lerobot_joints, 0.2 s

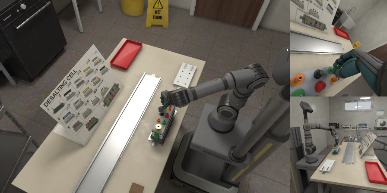R joints 1 -12 42 111 -30 79 96, 352 146 128, 0 0 -100, 64 -77 0, 5, tips 13 30 104, 20 47 105, 5 49 105. Torso joints 387. Base. Camera 189 754 1033, 24 -54 -80, -92 -40 0
{"j1.pos": 1.3, "j2.pos": -11.8, "j3.pos": 41.5, "j4.pos": 111.3, "j5.pos": -29.9, "j6.pos": 78.8, "j7.pos": 96.1, "grip.pos": 7, "thumb_x.pos": 13.1, "thumb_y.pos": 30.4, "thumb_z.pos": 104.3, "index_x.pos": 20.2, "index_y.pos": 47.5, "index_z.pos": 105.2, "middle_x.pos": 5.0, "middle_y.pos": 49.2, "middle_z.pos": 105.1, "t1.pos": 386.6, "forward.pos": 0.0, "left.pos": 0.0, "turn_left.pos": 0.0}

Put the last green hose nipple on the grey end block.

{"j1.pos": 1.3, "j2.pos": -11.4, "j3.pos": 41.7, "j4.pos": 111.8, "j5.pos": -30.0, "j6.pos": 78.3, "j7.pos": 97.0, "grip.pos": 0, "thumb_x.pos": 13.8, "thumb_y.pos": 38.7, "thumb_z.pos": 101.4, "index_x.pos": 19.3, "index_y.pos": 43.6, "index_z.pos": 103.9, "middle_x.pos": 4.9, "middle_y.pos": 44.9, "middle_z.pos": 103.1, "t1.pos": 386.7, "forward.pos": 0.0, "left.pos": 0.1, "turn_left.pos": 0.0}
